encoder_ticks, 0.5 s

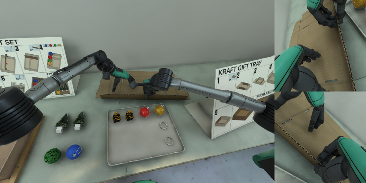R joints 59 55 -66 117 -145 74 -116, 512 -178 43, 0 0 -100, 100 -5 0, 0, tips 16 40 122, 19 54 124, 4 52 125, -12 49 120, -28 52 110. L joints 82 4 -78 42 99 -62 -55, 606 -67 35, 1 3 -100, -10 99 3, 96, tips 15 10 124, 21 -102 125, 4 -104 126, -12 -104 122, -28 -101 104. Torso joints 230. Base. Head -14 38. Camera 144 -21 482, 67 -19 -72, -24 -97 3
2724,2678,1300,3381,394,2891,727,0,16,40,122,19,54,124,4,52,125,-12,49,120,-28,52,110,2978,2088,1159,2527,3178,1348,1423,96,15,10,124,21,-102,125,4,-104,126,-12,-104,122,-28,-101,104,230,0,0,2048,1890,2481

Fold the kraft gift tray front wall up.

2720,2640,1285,3407,366,2935,766,0,19,62,111,20,39,118,4,50,123,-12,49,120,-27,52,110,2959,2134,1172,2574,3191,1318,1384,95,16,10,124,21,-103,126,4,-104,126,-12,-104,122,-28,-103,104,230,0,0,2048,1890,2481
